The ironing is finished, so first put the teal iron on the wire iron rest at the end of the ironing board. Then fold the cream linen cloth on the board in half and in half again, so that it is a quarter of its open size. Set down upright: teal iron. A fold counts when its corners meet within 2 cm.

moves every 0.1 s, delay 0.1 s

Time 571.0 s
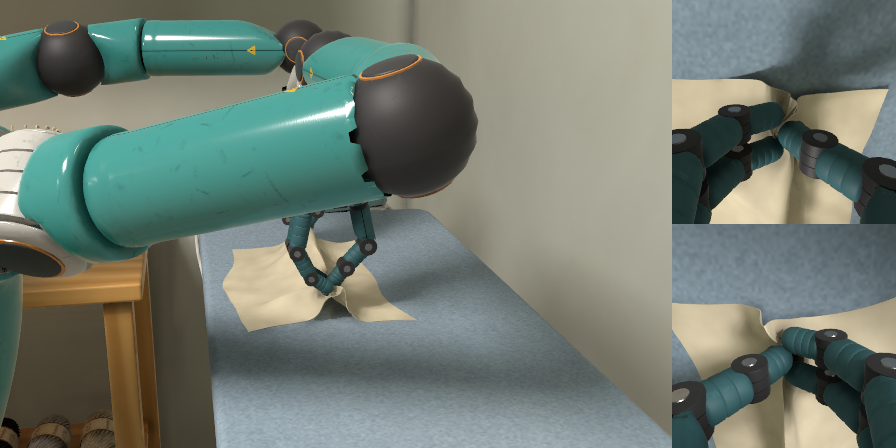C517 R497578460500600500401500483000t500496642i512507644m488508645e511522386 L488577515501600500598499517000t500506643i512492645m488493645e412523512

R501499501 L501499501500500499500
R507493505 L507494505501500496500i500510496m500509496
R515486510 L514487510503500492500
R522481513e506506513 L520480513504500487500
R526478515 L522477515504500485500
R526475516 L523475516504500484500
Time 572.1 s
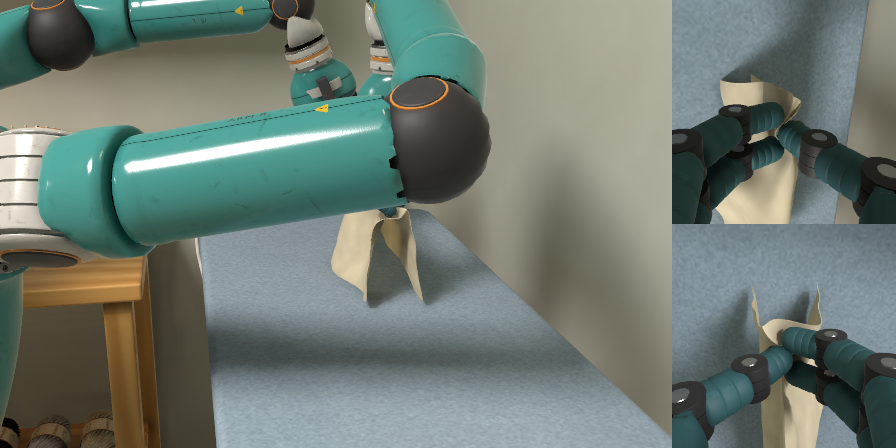C517 R516557471499600500401499483000t500496642i512507644m488507645e516526401 L505556526539592511590460515000t500505644i512492645m488493645e408514516

R475506497 L477504498497500511500
R471515495 L474514497496500515500
R470519494 L473519495495500517500
R470519494 L473519495495500517500
R470520494 L472519496495500516500
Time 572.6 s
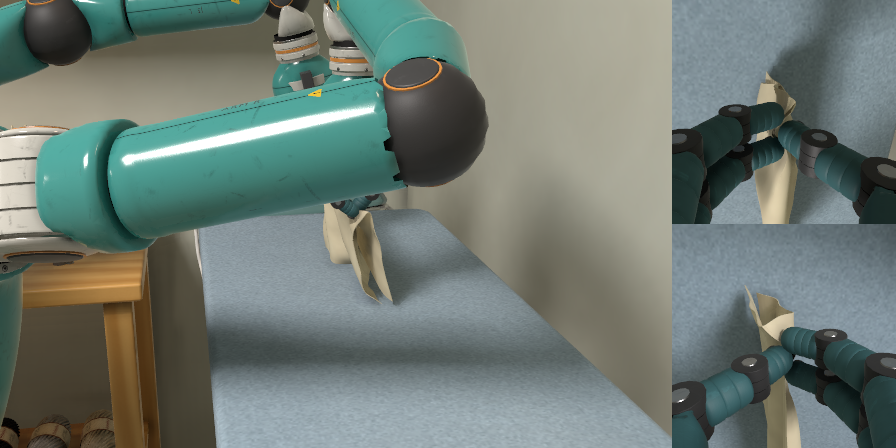C517 R503560470500600500401500483000t500496642i512507644m488507645e515523399 L493559524519598506597480516000t500505644i512492645m488493645e408514516

R471521494 L473520496496499514500
R472521495 L474522496498499508500
R473521495 L473522496499500503500t500489494
R473522495 L472522496
R473522495 L472522495
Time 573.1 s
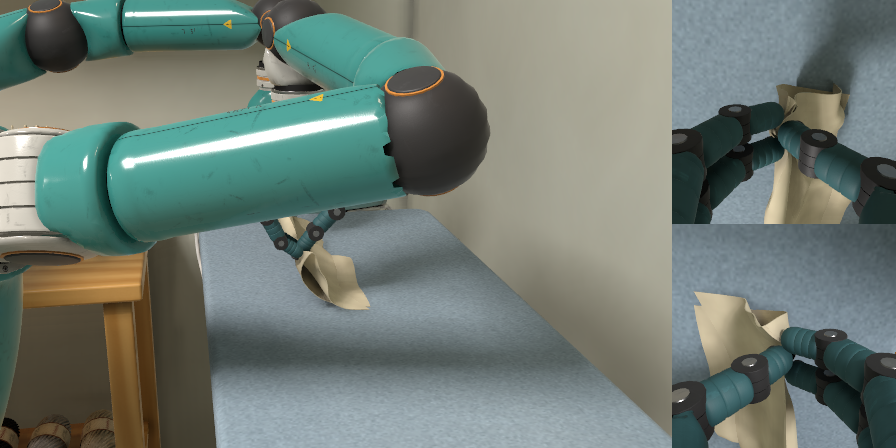C517 R487571467500600500401500483000t500496642i512507644m488507645e515525398 L478570522500600500598500517000t500505644i512492645m488493645e403516525

R476520495 L475520495e480499522
R481517496 L480517496e483499516
R489509498 L488510498e492499508
R496503499
hold
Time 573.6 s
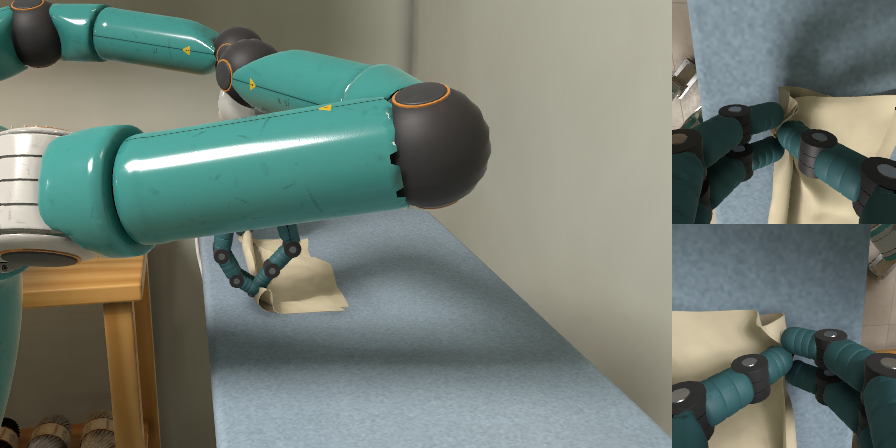C517 R476581465500600500402500483000t500496642i512507644m488507645e517528402 L466579520500600500598500517000t500505643i512492645m488493645e393516536

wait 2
R500500500
Rt500508497 L500500500m500508497
Rt500501499i500499499m500498498 Lt500496498i500504498m500502499
Rt500489502i500508501m500507500 Lt500509501i500494500m500492501
Rt500482503i500514502m500513501 Lt500516502i500488501m500487502
Rt500483503i500513502m500513502 Lt500517502i500487502m500487502
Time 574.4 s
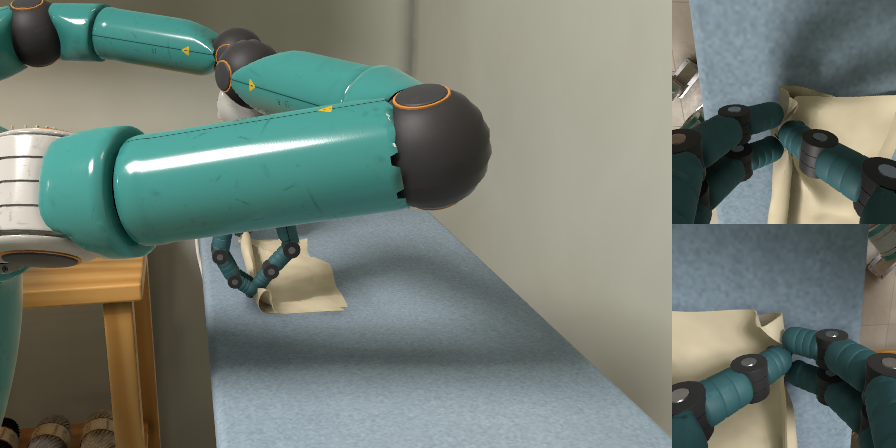C517 R476581465500600500402500483000t500494642i512508644m488508644e517528402 L466579520500600500598500517000t500507644i512491645m488492645e393516536

Rt500490502 Lt500510501
Li500496500m500496500
Rt500499500 Li500499500
hold
hold
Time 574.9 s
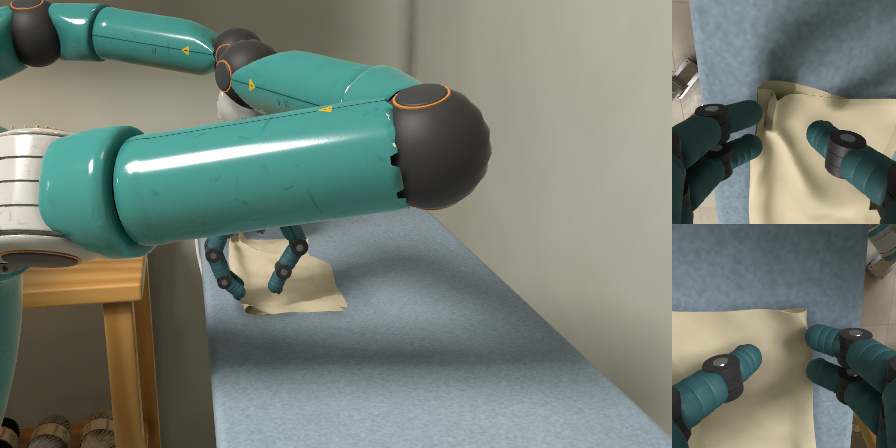C517 R476581465500600500402500483026t500478646i512521646m488521646e517528402 L466579520500600500598500517027t500522645i512479647m488479647e393516536

hold
R492496499 L492496498
R484490497 L484490497
R486479498 L486478498
R494470500500499500500t500495500i500505500m500505500 L493470498500499500500t500504500i500496500m500496500
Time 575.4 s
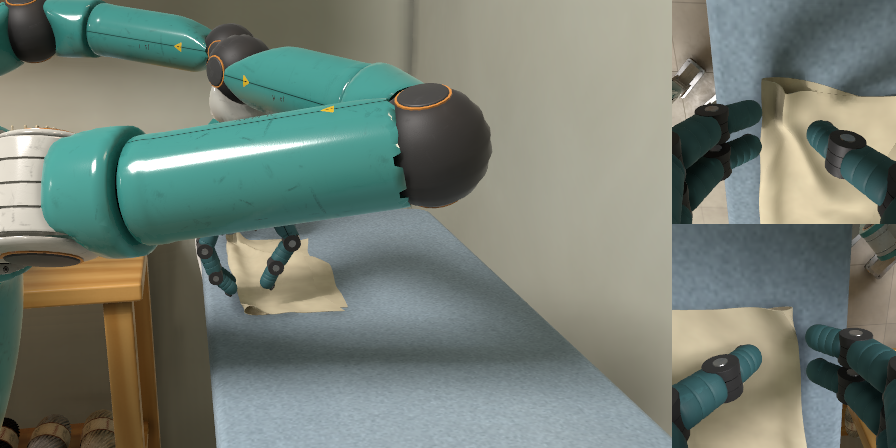C517 R472578464500600500402500483026t500478645i512521646m488521646e517528404 L463577519500600500598500517027t500523645i512479647m488479647e390514538

R507470504500493500500t500491500i500510500m500509500 L499470496500494500500t500509500i500491500m500491500
R517474509499487500500 L502474494500488501500
R524478513499484500500t500495500 L504479493500483501500m500494500
R527482514500482500500 L505484492500481500500
R528484514500481500500 L505485492500482500500
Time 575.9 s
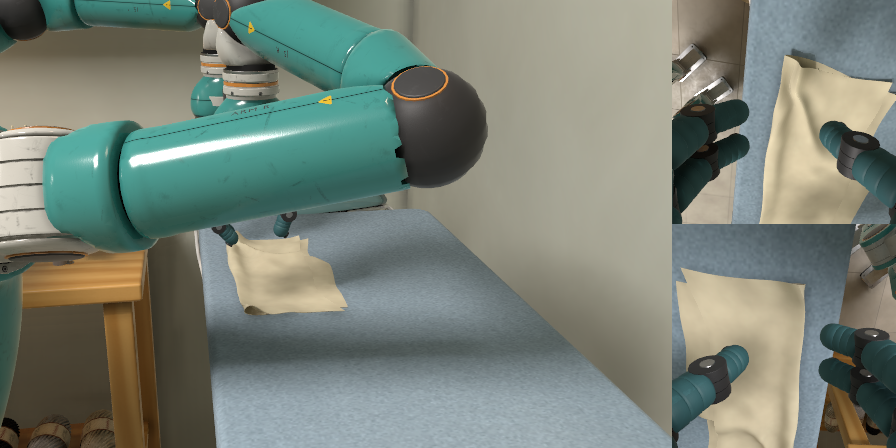C517 R477564467500600500406500467043t500469645i512530646m488529646e517526407 L462563517500600500594500533043t500531645i512471647m488471647e389506535

R528484514500481500500e499494503 L505485491500482500500
R528484515501482500500e498491504 L505484491500481500500
R528483515501482500500e498490504 L504485492500481500500
R527484515500481500500e498489506 L504485492500482500500
R526485514500481499500e498489506 L504486491500482500500
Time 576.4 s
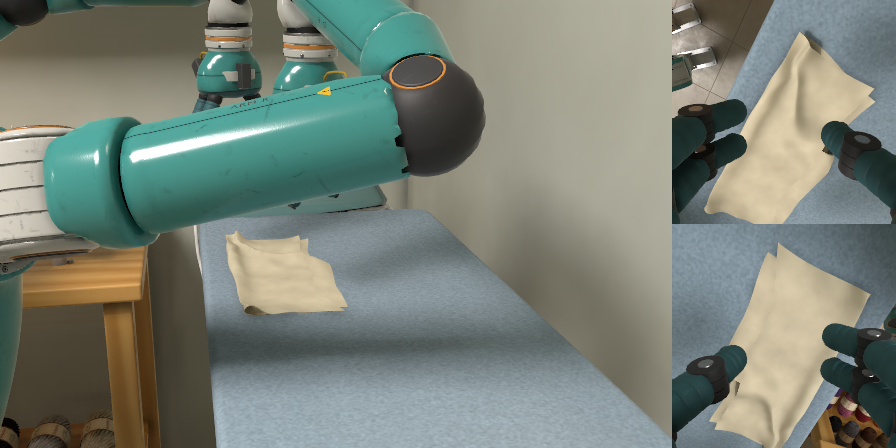C517 R493555475499600500423499437044t500469645i512531646m488530646e516523409 L464554512500600500577500564045t500531645i512470647m488470647e392501529

R522487514501481499500e498490507 L504487490500481500500
R517488514501481500500e497488510 L503489489500481500500
R511490514501481500500e498492510 L502491489500482500500
R508492515501481500500e498493511 L502493489500482500500
R504495514500482499500e497491512 L502494487500482500500
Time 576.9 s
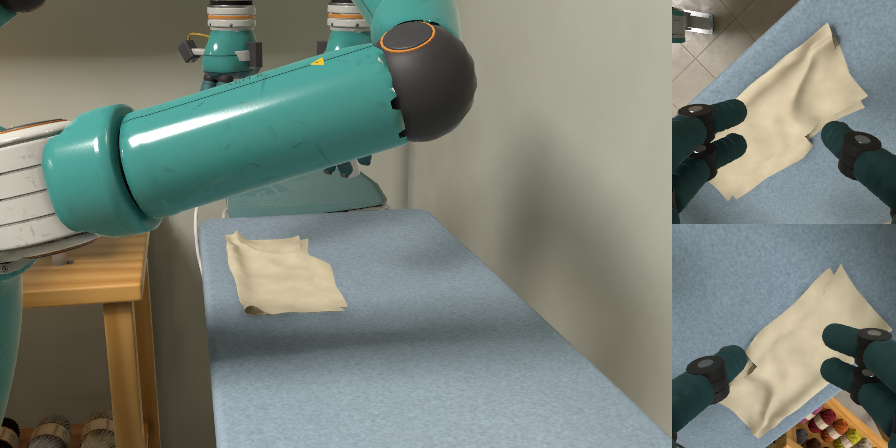C517 R504548483499600500450500413044t500469645i512531646m488530646e515517414 L466548506500600500550500587045t500531645i512470647m488470647e394496524

R500496514500482499500e497492512 L501496486500482500500
R499495514501481500500e497493512 L501495487500481500500
R499495514501481500500e497494512 L501495486500481500500
R499496514500482500500e496492512 L501496486500482500500
R499496514500482500500 L501496486500482500500
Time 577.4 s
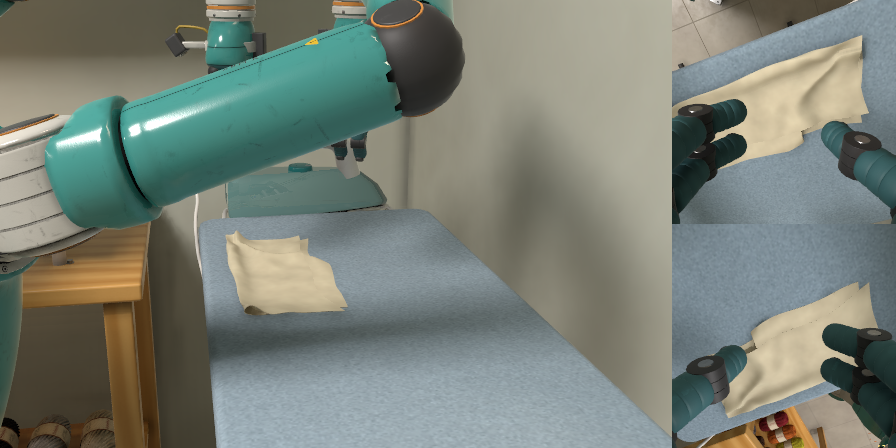C517 R504545491500600500483500401044t500469645i512531646m488530646e514513421 L467545499500600500517500599045t500531645i512470647m488469647e395493518

R499496513501482500500e497495512 L501496487500482499500
R499497512501483500500e496493510 L501496488500483499500
R499497510500486500500 L501497490499486500500
R499498507500491500500 L501498493499490500500
R500499504501495500500 L500499496500495500500
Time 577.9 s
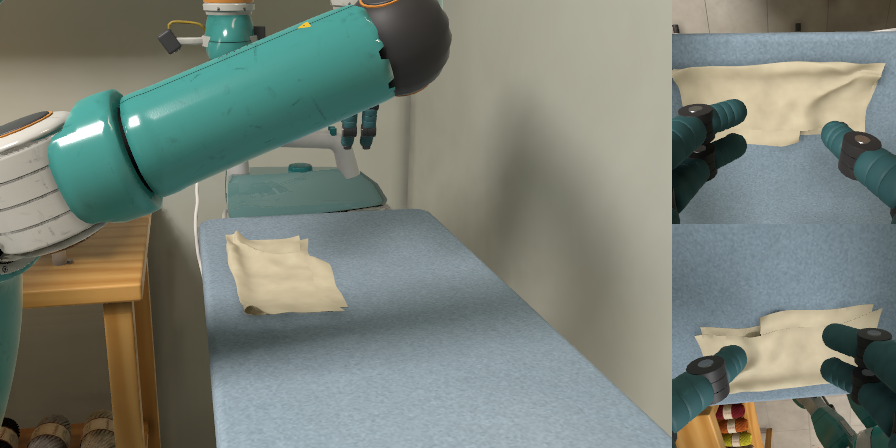C517 R504543497500600500515500401044t500469645i512531646m488530646e512510427 L467543492500600500485500599045t500531645i512470647m488469647e396490514

hold
hold
hold
R497509501500499500500 L500508501
R494519502499497501500 L500518501500500499500
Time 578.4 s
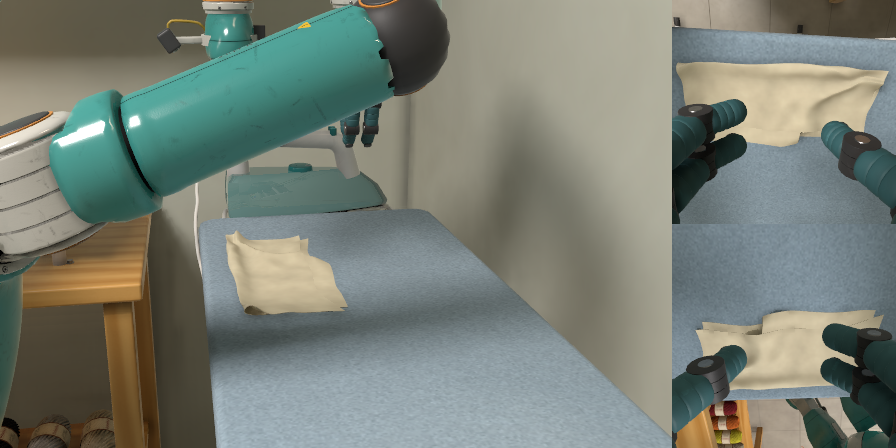C517 R504543499500600500520500402044t500469645i512531646m488530646e511510428 L467543491500600500481500598045t500531645i512470647m488469647e396489513

R491531502499495501500 L500530500
R488539503500494502500 L500537500500500498500
R487543503500493503500 L500542500500500497500
R486544504500492503500e504514501 L500543501500501497500
R486544504500493502500e503512502 L500542501501501498500
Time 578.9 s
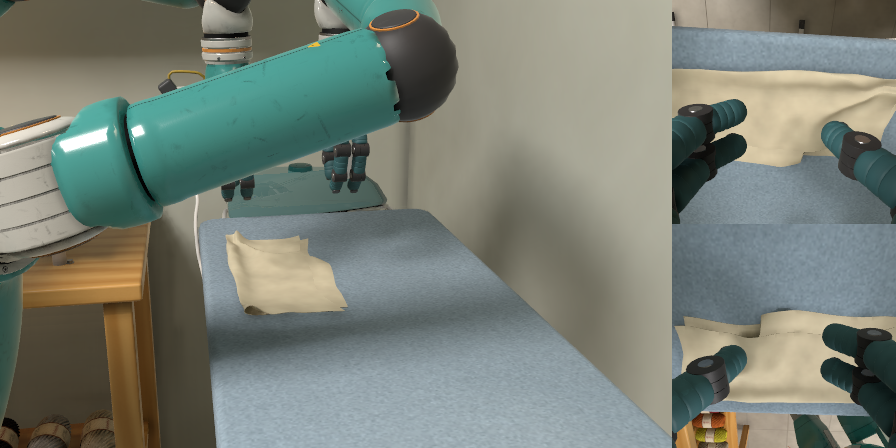C517 R499560500497600499529500404044t500469645i512531646m488530646e514517427 L467559491503600500481500598045t500531645i512470647m488469647e396494518

R488540504500493502500 L500538500501500498500
R491532502500495502500 L499530500e502507503
R494522501500497501500 L500520500500500499500
R496511501500498501500 L500510500
hold
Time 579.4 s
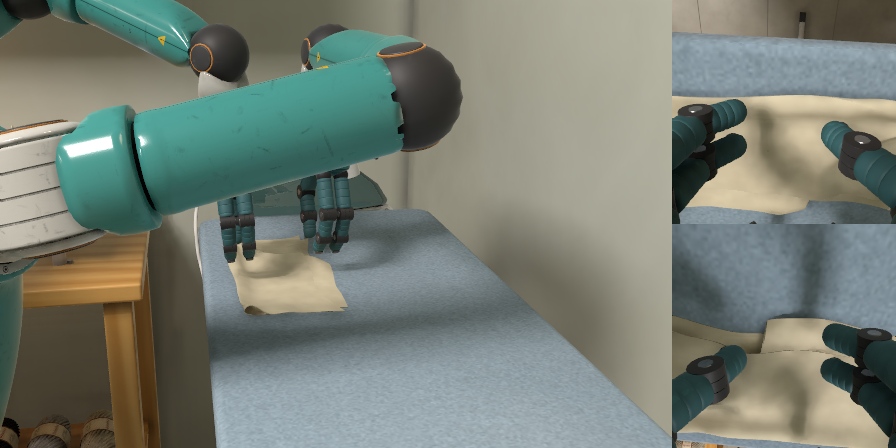C517 R493579501494600498539501408044t500469645i512531646m488530646e515523429 L467577492506600501481500598045t500531645i512470647m488469647e398499520

R500500500
L500500500
R500501500 L501501500
R499506500 L502506500500500499500
R498511499500500499500 L504511501
R499514499 L503513501500500499500
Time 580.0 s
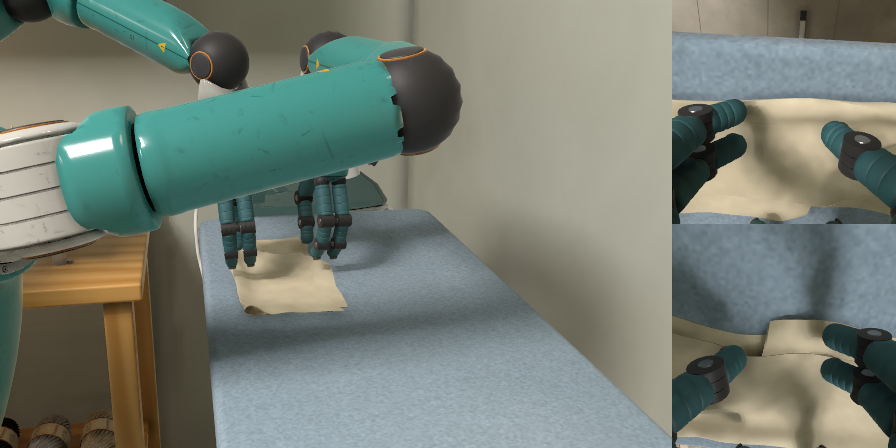C517 R492581502493600498540501408044t500469645i512531646m488530646e515524429 L468579492507600501481500598045t500531645i512470647m488469647e398500521

R500512500 L501512500
R500507500 L500508499
Li500499500
hold
Ri500500501
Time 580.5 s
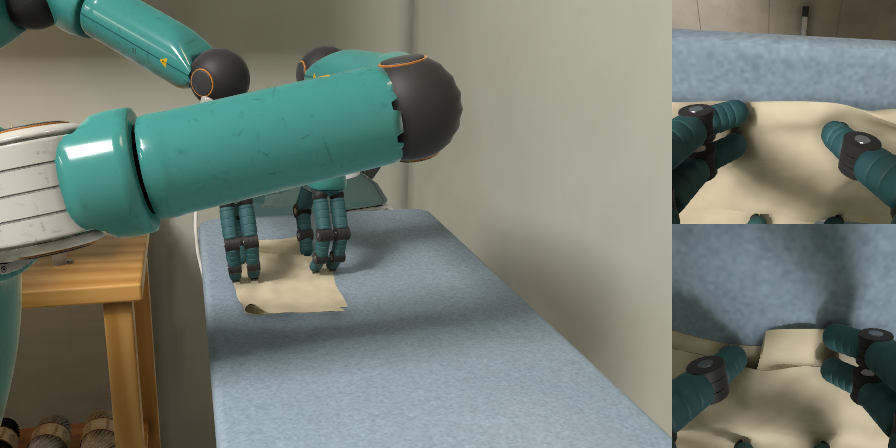C517 R492585501494600498540501408044t500469645i512531646m488530646e515525430 L469584492508600501481501598045t500532645i512471646m488469647e400502521

Rt500497500i500502501m500503500 Li500498501
R500504501501501501500i500502502
R500504501500502501500t500496500i500505502m500505500 Li500497501
R500504501500503501500i500505502
R500504501500503501500t500496500i500508502m500504500
R500504501500503501500i500509502m500503500
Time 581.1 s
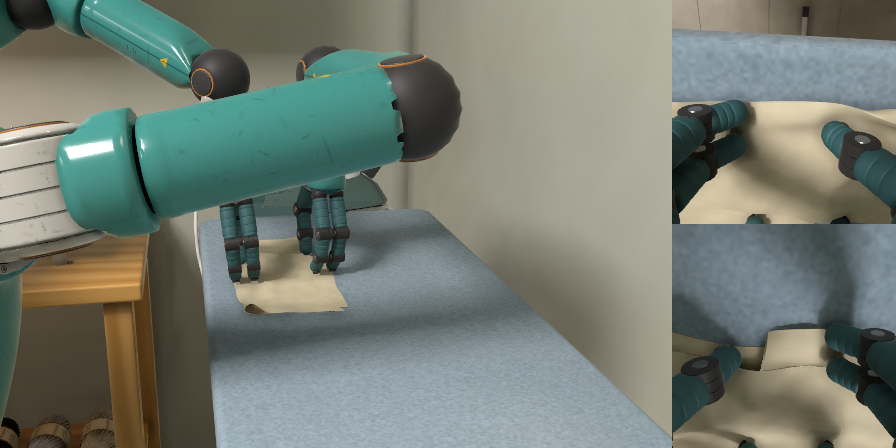C517 R492585502494600498537501407051t500465645i512532646m488534646e515525430 L469584492508600501481501598045t500531645i512470646m488469647e400502521

Rt500496500i500510501m500503500 Li500497502
R500504500500502501500t500496500i500512501m500504500
R500504500500503501500i500513501 Li500496502
R500504499500503501500t500496500i500516501m500505500
R500504499i500516501
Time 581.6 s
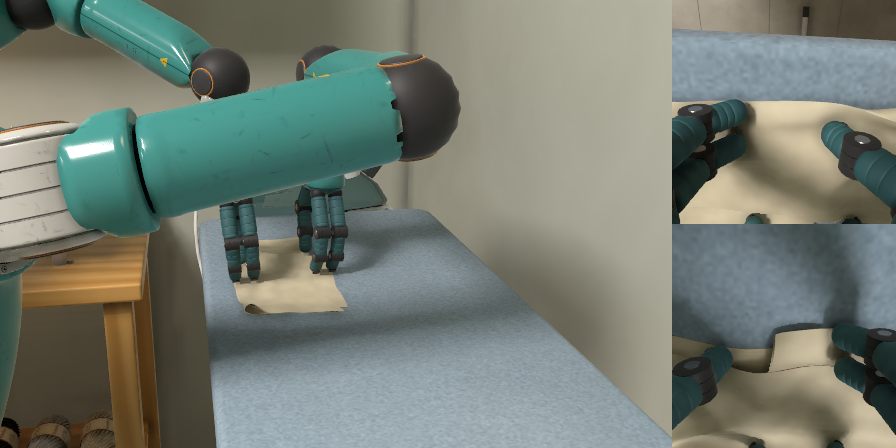C517 R491585503494600499534501406061t500460645i512537646m488539646e515525431 L469584492508600501481501598045t500531645i512470647m488469647e399502521

L500503500
R501504498500501501500i500514500
hold
hold
Li500496501
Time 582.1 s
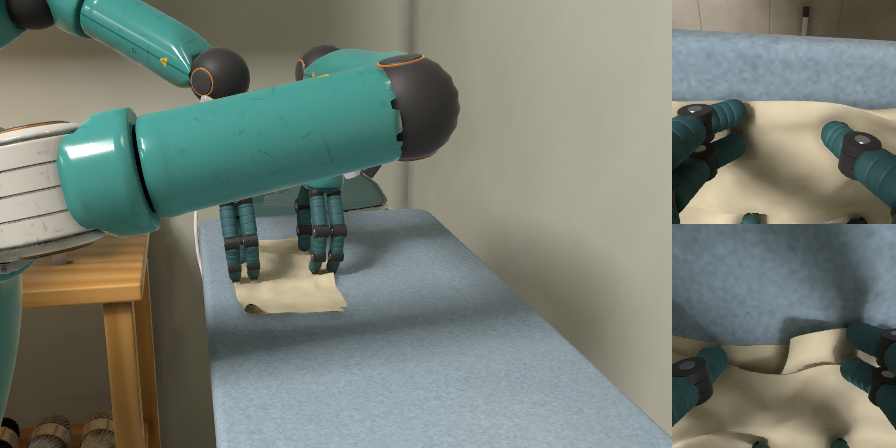C517 R491585503494600499532501405069t500457645i512545646m488542646e515525431 L469583492508600501481501598045t500531645i512470647m488469647e399502521

Ri500507501
Ri500506501
R502503499497501500500i500505501
R502502500495500500500i500504501
R501500502495500500500
R502500503495500499500t500503500i500498499m500497500
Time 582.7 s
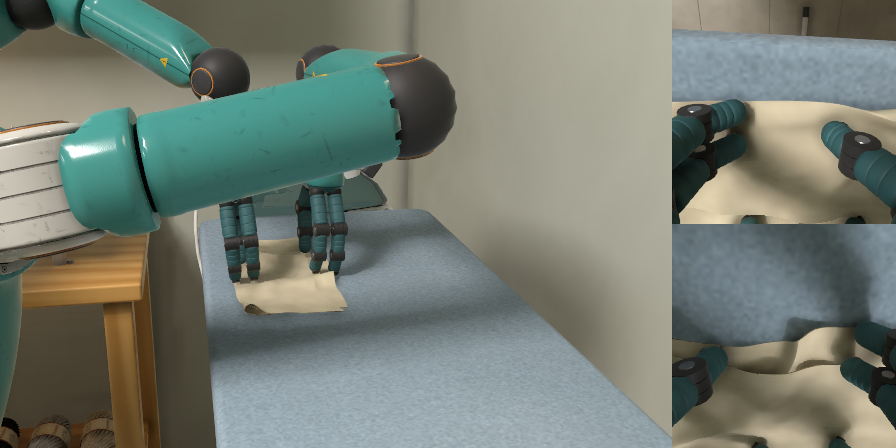C517 R491585503494600494532496405072t500457645i512550647m488542646e515526433 L469584492508600501481501598045t500531645i512470647m488469647e399502521

R502500505t500508500i500492499m500494500
R502501507t500512499i500489499m500490499
R501501507t500496500i500496500m500502500 Li500496501
R501501507t500491500i500499500
R501501508t500488501
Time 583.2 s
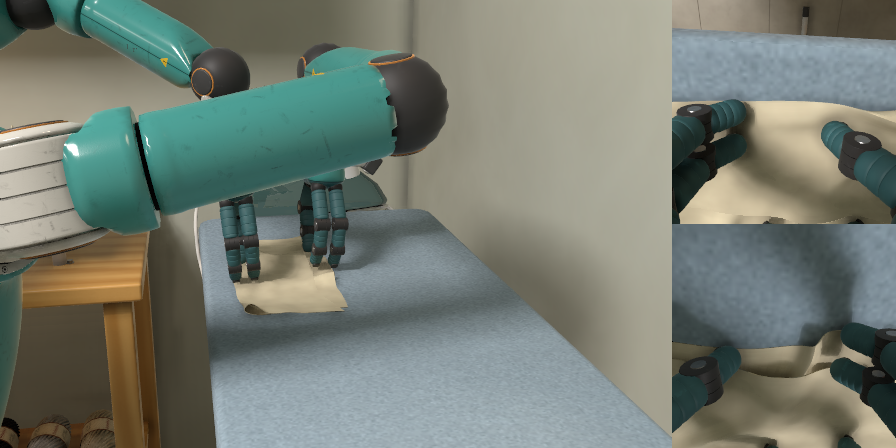C517 R492585506495599490532492406059t500463645i512542646m488538646e513526438 L469584492508600501481501598045t500531645i512470647m488469647e399502521

R501501507t500491501
R500501504t500493501
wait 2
Rt500497500
R500500500
R499494500t500498500
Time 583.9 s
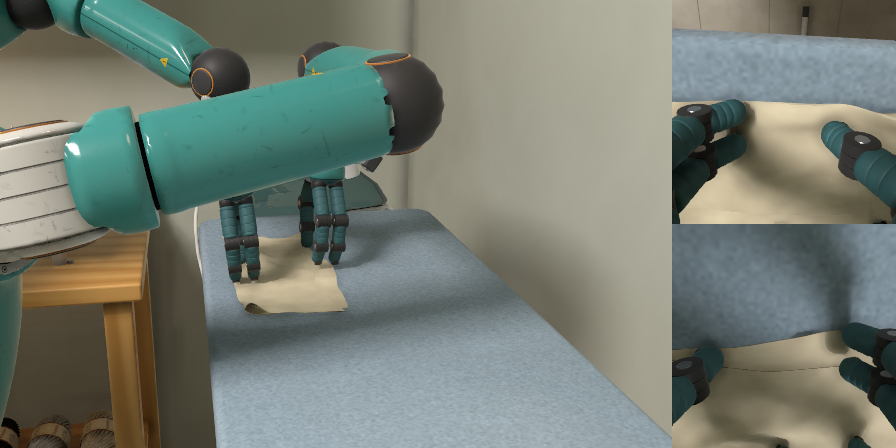C517 R492584508495599491532493405070t500454646i512542646m488542646e513526440 L469584492508600501481501598045t500531645i512470647m488469647e399502521

R496488499t500499500
R490491497t500503500
R486500495 Li500495501
R490508496t500503500
R496511499
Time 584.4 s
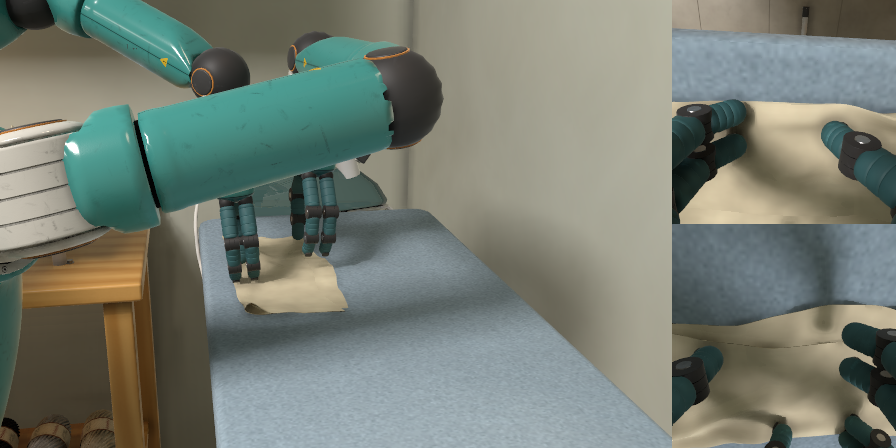C517 R488582507496599491532492405070t500455646i512542646m488542646e512525440 L469584492508600501481501598045t500531645i512470646m488469647e399502521

R499507504
R499501506
R500492504
R501486499500501500500t500505500i500495500m500495500
R503489493501503500500t500512500i500488500m500489500e502492489
